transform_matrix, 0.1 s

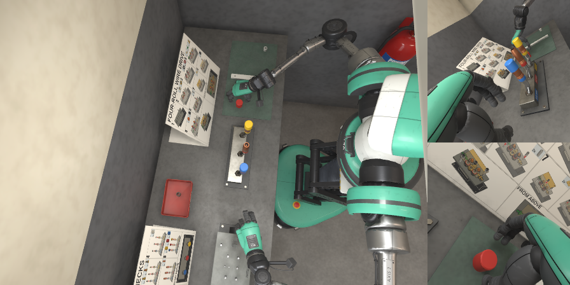R 509 -249 56, 0 -1 -100, 100 0 0, 56, tips 15 11 124, 24 82 125, 6 82 125, -10 40 66, -22 39 60. L 418 304 208, 14 -38 -91, -32 86 -40, 37, tips 15 -21 124, 24 -73 125, 6 -73 125, -10 -41 66, -21 -40 59. Base. Camera 493 336 1281, 8 -28 -96, -99 -13 -5
right matrix: -0.002 1.000 -0.002 0.509 1.000 0.002 -0.006 -0.249 -0.006 -0.002 -1.000 0.056; gripper: 0.056; thumb: 0.015 0.011 0.124; index: 0.024 0.082 0.125; middle: 0.006 0.082 0.125; ring: -0.010 0.040 0.066; little: -0.022 0.039 0.060
left matrix: -0.938 -0.316 0.143 0.418 -0.347 0.858 -0.379 0.304 -0.003 -0.405 -0.914 0.208; gripper: 0.037; thumb: 0.015 -0.021 0.124; index: 0.024 -0.073 0.125; middle: 0.006 -0.073 0.125; ring: -0.010 -0.041 0.066; little: -0.021 -0.040 0.059
base: 0.000 0.000 0.000

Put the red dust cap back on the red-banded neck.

right matrix: -0.002 1.000 0.001 0.509 1.000 0.002 -0.006 -0.249 -0.006 0.001 -1.000 0.032; thumb: 0.014 0.011 0.124; middle: 0.006 0.082 0.126
left ring: -0.010 -0.041 0.065; little: -0.021 -0.039 0.059
